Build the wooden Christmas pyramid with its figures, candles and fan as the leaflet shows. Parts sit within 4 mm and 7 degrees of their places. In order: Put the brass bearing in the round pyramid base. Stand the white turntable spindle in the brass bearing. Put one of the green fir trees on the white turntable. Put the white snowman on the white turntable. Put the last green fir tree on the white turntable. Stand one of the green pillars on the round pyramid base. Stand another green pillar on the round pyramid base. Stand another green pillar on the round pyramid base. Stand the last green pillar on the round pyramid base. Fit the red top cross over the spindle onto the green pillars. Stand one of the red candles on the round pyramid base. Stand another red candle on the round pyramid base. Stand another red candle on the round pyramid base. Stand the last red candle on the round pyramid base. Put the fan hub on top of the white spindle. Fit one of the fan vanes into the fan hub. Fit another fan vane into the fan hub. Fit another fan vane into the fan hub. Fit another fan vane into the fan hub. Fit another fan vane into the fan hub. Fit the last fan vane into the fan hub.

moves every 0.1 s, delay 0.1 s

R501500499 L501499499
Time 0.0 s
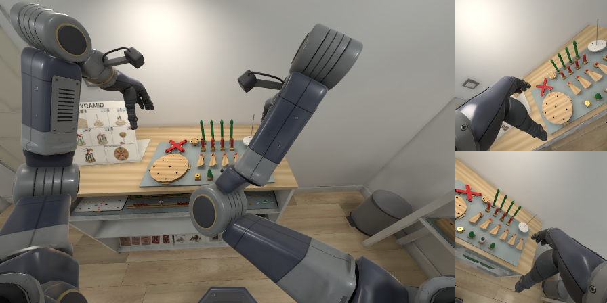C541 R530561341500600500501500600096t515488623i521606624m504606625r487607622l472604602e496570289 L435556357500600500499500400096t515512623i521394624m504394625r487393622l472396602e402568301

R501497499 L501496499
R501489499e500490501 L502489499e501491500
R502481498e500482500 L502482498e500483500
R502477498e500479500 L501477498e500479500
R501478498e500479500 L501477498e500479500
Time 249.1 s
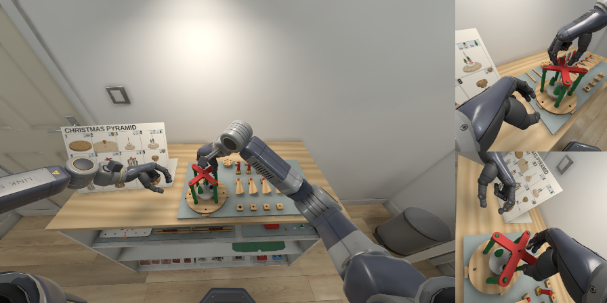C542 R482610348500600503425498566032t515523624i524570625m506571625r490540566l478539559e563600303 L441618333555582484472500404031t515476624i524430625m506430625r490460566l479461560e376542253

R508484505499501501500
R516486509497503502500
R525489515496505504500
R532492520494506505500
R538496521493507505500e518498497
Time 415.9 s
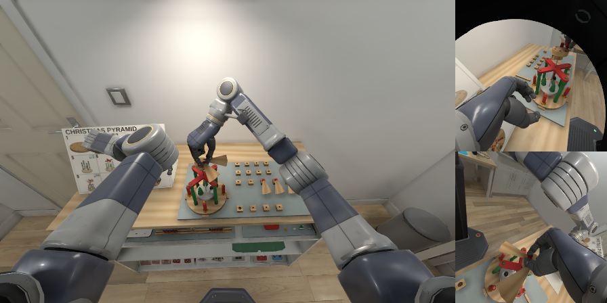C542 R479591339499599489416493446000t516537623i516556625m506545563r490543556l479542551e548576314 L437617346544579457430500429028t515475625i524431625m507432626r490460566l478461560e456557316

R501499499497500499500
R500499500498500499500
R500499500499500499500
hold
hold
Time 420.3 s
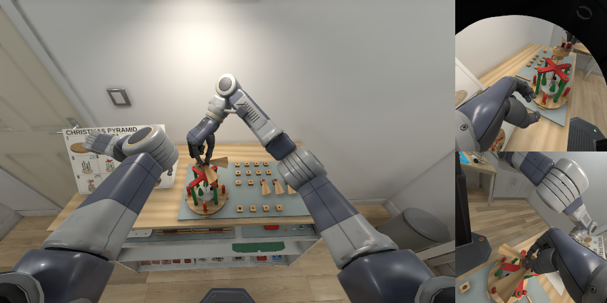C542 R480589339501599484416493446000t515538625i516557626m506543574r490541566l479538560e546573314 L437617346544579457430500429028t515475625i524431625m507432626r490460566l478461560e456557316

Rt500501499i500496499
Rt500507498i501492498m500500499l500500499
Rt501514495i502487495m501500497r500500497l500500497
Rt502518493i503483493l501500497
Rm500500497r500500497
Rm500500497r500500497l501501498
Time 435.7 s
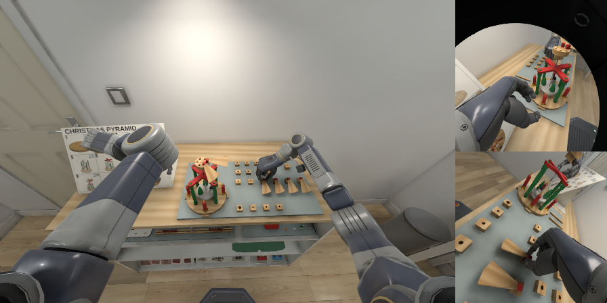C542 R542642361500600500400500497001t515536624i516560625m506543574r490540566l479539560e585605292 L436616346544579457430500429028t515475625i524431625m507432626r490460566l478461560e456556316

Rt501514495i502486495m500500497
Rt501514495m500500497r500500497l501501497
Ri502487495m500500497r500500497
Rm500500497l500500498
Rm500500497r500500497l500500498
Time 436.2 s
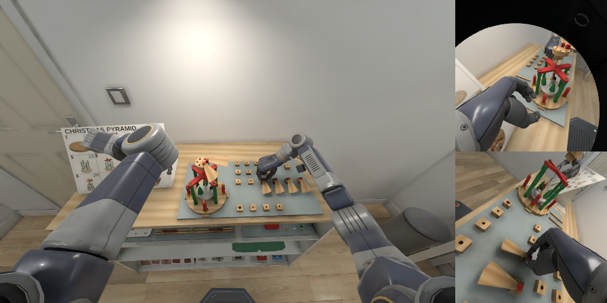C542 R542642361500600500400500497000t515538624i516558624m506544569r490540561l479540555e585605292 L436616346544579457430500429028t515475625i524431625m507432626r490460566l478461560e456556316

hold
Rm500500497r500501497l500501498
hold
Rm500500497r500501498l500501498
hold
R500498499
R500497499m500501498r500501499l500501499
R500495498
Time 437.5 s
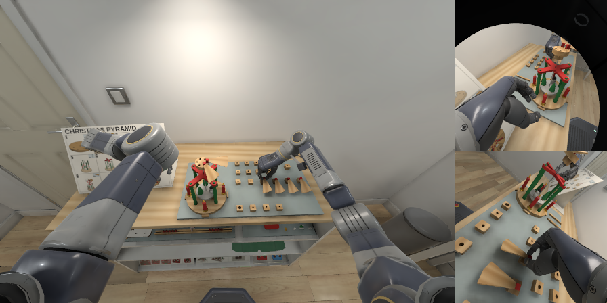C542 R542639361500600500400500497000t515538623i516558624m507545563r490542556l478542551e585604292 L436616346544579457430500429028t515475625i524431625m507432626r490460566l478461560e456556316

R500485499
R499485499
R499487499
R499490498
R500494498
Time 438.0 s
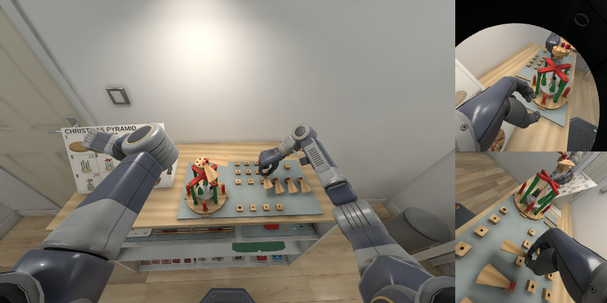C542 R542632361500600500400500497000t515538623i516558624m507545563r490543556l478542551e586601294 L436616346544579457430500429028t515475625i524431625m507432626r490460566l478461560e456556316

R500498499
hold
hold
hold
R497491498
R494480498500501500500
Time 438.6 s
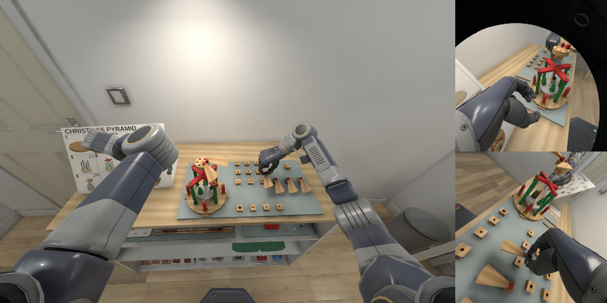C542 R542631361500600500400500497000t515538623i516558624m507545563r490543556l478542551e586601294 L436616346544579457430500429028t515475625i524431625m507432626r490460566l478461560e456556316

R490469497e501487509
R487462496500502500500
R485459496
R485459496499502501500
R486460496499502501500
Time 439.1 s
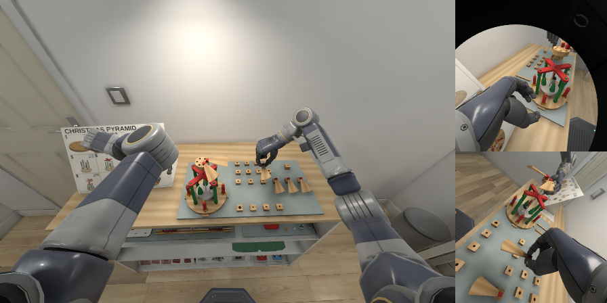C542 R535612360500600500400500500000t515538623i516558624m507545563r490543556l478542551e585593300 L436615346544579457430500429028t515475625i524431625m507432626r490460566l478461560e456556316

R487460496500502500500
R487460497500502500500e496477512
R486461497500502501500
R483464495500502501500
R479469492500503501500
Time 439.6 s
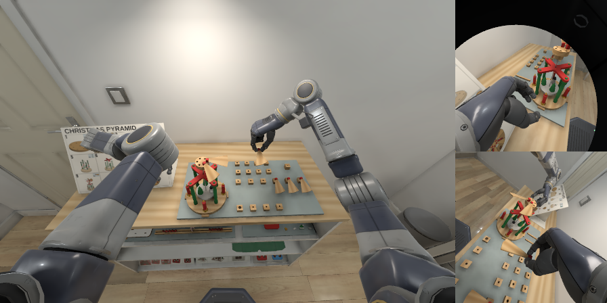C542 R528592359499600500400499503000t515538623i516558624m507545563r490543556l478542551e583583305 L436615346544579457430500429028t515475625i524431625m507432626r490460566l478461560e456556316

R473477490499507501500
R468484489499510502500
R464489488499511503500e490500504
R461493487499511503500
R460494486500512503500
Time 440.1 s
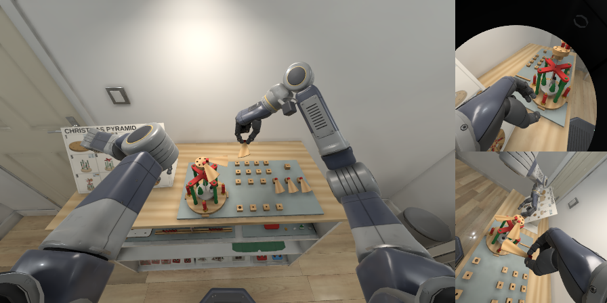C542 R510579353495600499402496520000t515538623i516558624m507545563r490543556l478542551e576580309 L436615346544579457430500429028t515475625i524431625m507432626r490460566l478461560e456556316

R461494485500512503500
R461494485499511503500
R462494484499511503500
R467497485499509502500e486497504
R471502486500507502500
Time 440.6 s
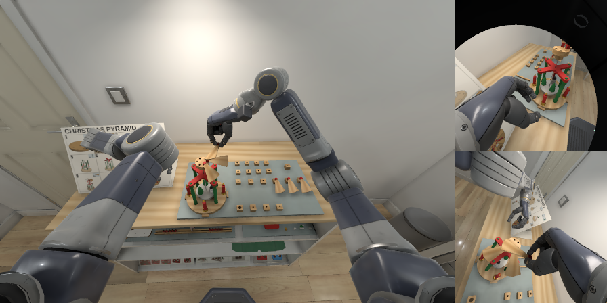C542 R490577346491600499408492539000t515538623i516558624m507545563r490543556l478542551e569580311 L436615346544579457430500429028t515475625i524431625m507432626r490460566l478461560e456556316

R476505487500505502500
R480507488500504501500
R484509490t502514495
R490511492500502501500
R495511494
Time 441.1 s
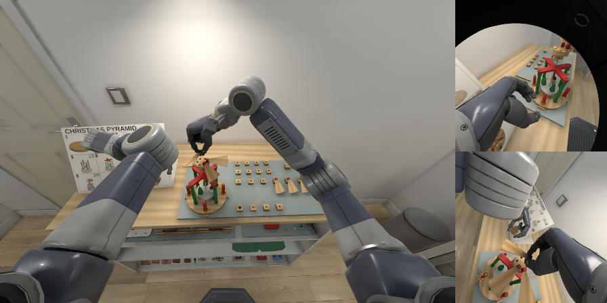C542 R477580340489599500412490547000t515538623i516558624m507545563r490543556l478542551e563581312 L437616346544579457430500429028t515475625i524431625m507432626r490460566l478461560e456556316

R499509497
R501509498
R501509499
R501508499
R501505499
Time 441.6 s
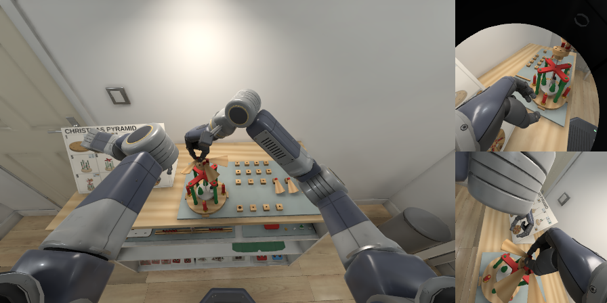C542 R475586339488599499413489548000t515538624i516558624m507545563r490543556l478542551e563586310 L437616346544579457430500429028t515475625i524431625m507432626r490460566l478461560e456556316

R500502498
hold
hold
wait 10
R502500499
hold
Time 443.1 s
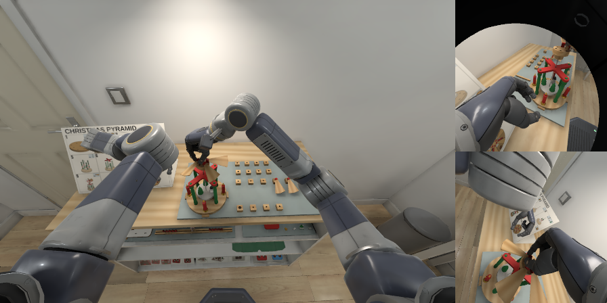C542 R475588339488599500413489548000t515538624i516558624m507545563r490543556l478542551e563587310 L437616346544579457430500429028t515475625i524431625m507432626r490460566l478461560e456556316

hold
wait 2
R501500498
R502501498
R503502498
hold
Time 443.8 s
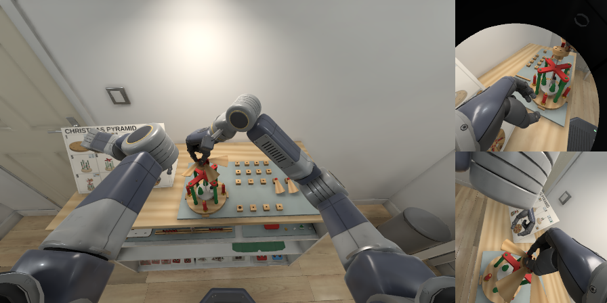C542 R476588339488599499413489548000t515538624i516558624m507545563r490543556l478542551e564588310 L437616346544579457430500429028t515475625i524431625m507432626r490460566l478461560e456556316

hold
R501500499
hold
Rt503514495
hold
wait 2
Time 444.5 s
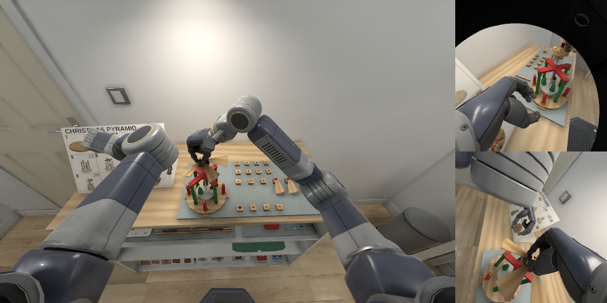C542 R476589339488599500413489548000t516538624i516558624m507545563r490543556l478542551e564588309 L437616346544579457430500429028t515475625i524431625m507432626r490460566l478461560e456556316

hold
hold
R500499498
hold
R500499499
hold
R500499499
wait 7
R501500499
R501501499
R501501499
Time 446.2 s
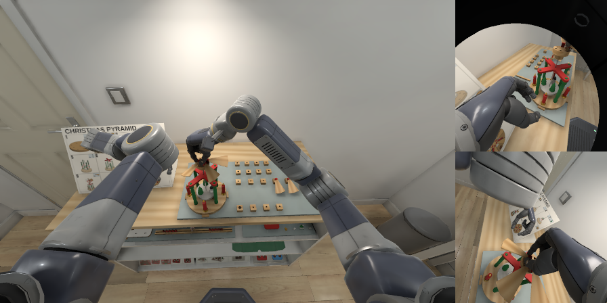C542 R476589339488599499413489548000t516538624i516558624m507545563r490543556l478542551e564588309 L437616346544579457430500429028t515475625i524431625m507432626r490460566l478461560e456556316

hold
R501500499
hold
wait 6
R500500499t501514495
R500501499
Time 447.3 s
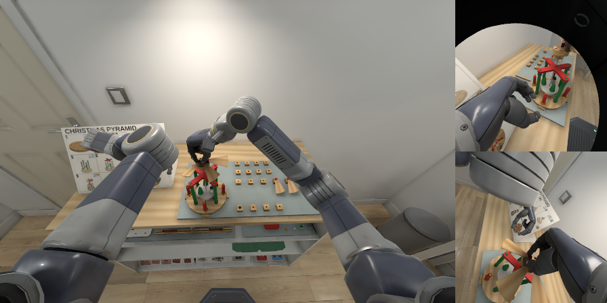C542 R476589339488599500413489548000t516538624i516558624m507545563r490543556l478542551e564588309 L437616346544579457430500429028t515475625i524431625m507432626r490460566l478461560e456556316

hold
R501501498
R501501498500499500500
R501500499500496500500
R501499499500494500500
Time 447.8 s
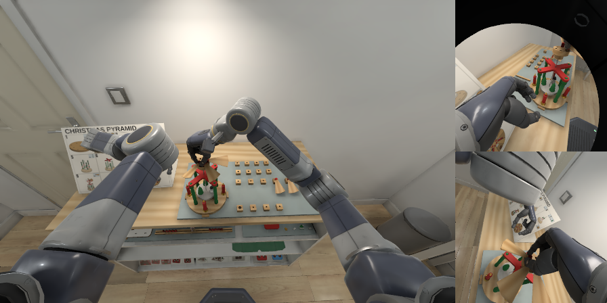C542 R476590339488599499413490548000t515538624i516558624m507545563r490543556l478542551e564589309 L437616346544579457430500429028t515475625i524431625m507432626r490460566l478461560e456556316

R501499499500493500500e502497501
R502499499500492500500
R502499499500492500500
R502500499500491500500
R502500498500490500500
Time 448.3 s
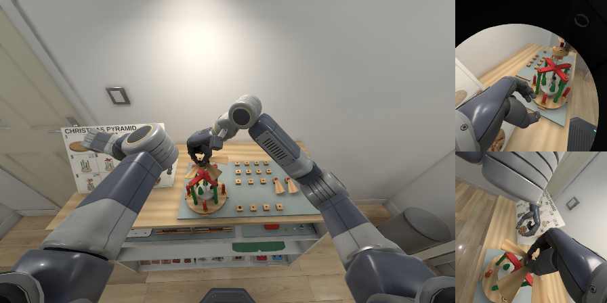C542 R476590339488599498407490535000t515538624i516558624m507545563r490543556l478542551e565588309 L437616346544579457430500429028t515475625i524431625m507432626r490460566l478461560e456556316

R502499498500489500500
R502499499500489500500
R503499499500489500500
R503499499500488500500
R502499499500487500500
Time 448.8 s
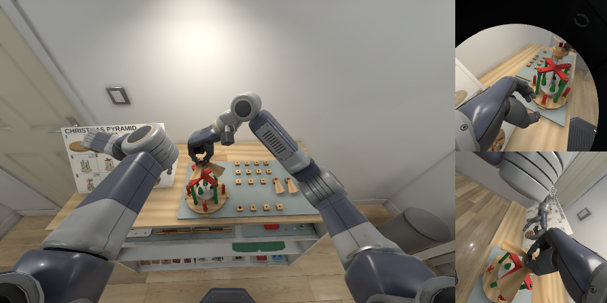C542 R477590339489599495401490513000t515538624i516558624m507545563r490543556l478542551e563587310 L437616346544579457430500429028t515475625i524431625m507432626r490460566l478461560e456556316

R502500499500487500500
R502500500500488500500
R502499500500488500500
R502499499500488500500
R502500500500488500500
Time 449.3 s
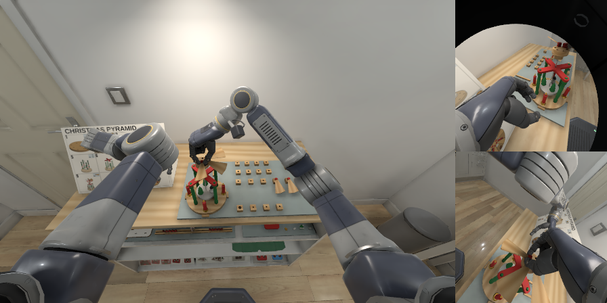C542 R478590339491599492401490488000t515538624i516558624m507545563r490543556l478542551e559584311 L437616346544579457430500429028t515475625i524431625m507432626r490460566l478461560e456556316

R502499500500488500500
R502499499500488500500
R502500500500489500500
R502500500500489500500
R502499500500490500500e493489503
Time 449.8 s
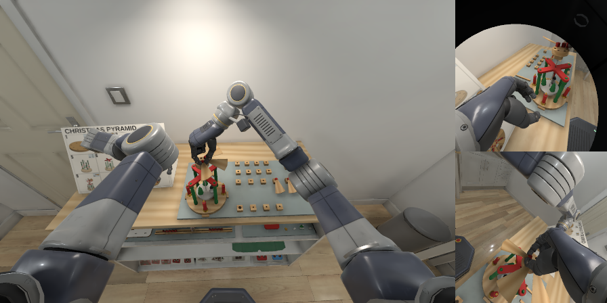C542 R479590339492599490406490468000t515538624i516558624m507545563r490543556l478542551e555582313 L437616346544579457430500429028t515475625i524431625m507432626r490460566l478461560e456556316

R502500499500491500500
R502500499500491500500
R501500499500492500500
R501499500500493500500
R501499500500493500500
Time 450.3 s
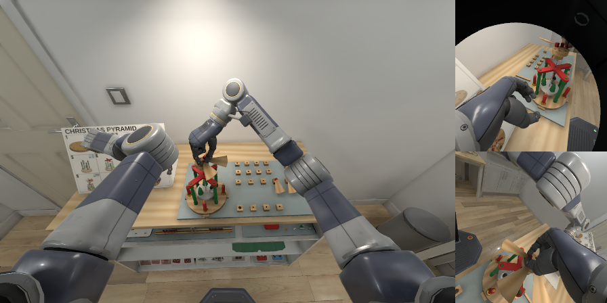C542 R479590340494599489413490452000t515538624i516558624m507545563r490543556l478542551e552578314 L437616346544579457430500429028t515475625i524431625m507432626r490460566l478461560e456557316

R501499499500495500500
hold
hold
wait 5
R502500499
hold
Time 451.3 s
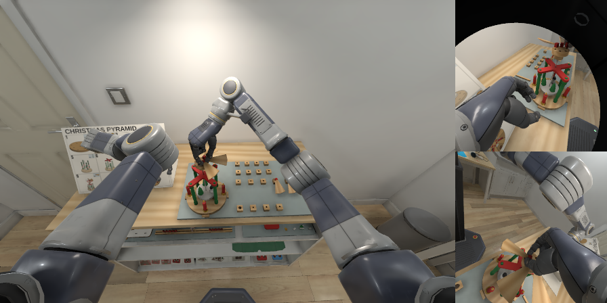C542 R480590340495599488417490446000t515538624i516558624m507545563r490543556l478542551e549576314 L437616346544579457430500429028t515475625i524431625m507432626r490460566l478461560e456556316

R502500498
R502500498
R502500498
R502500498t501510496i502490496
R502500497t500503499i500496499
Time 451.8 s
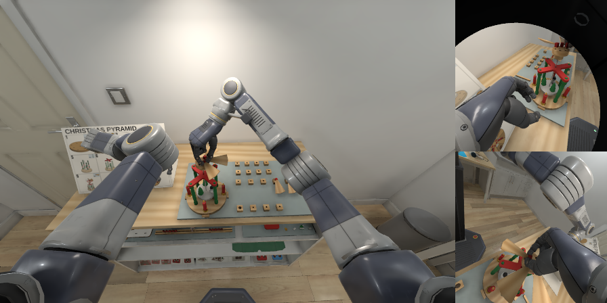C542 R480590340495599489417490446000t515538624i516558624m507545563r490543556l478542551e550576314 L437616346544579457430500429028t515475625i524431625m507432626r490460566l478461560e456557316

Rt500499500i500501500
Rt500499500i500502500
R501499497
R502499497
hold
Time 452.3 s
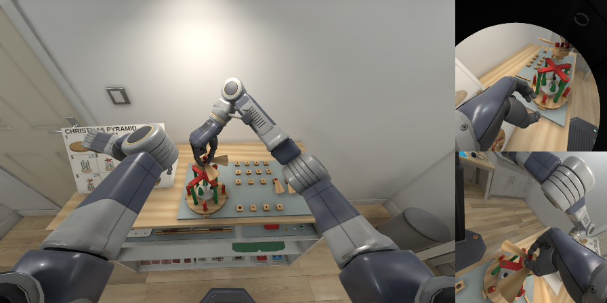C542 R481591339495599488417490446001t515536624i516560624m507545563r490543556l478542551e551577314 L437616346544579457430500429028t515475625i524431625m507432626r490460566l478461560e456556316

hold
hold
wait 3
R501498498
R502497497
R502495497
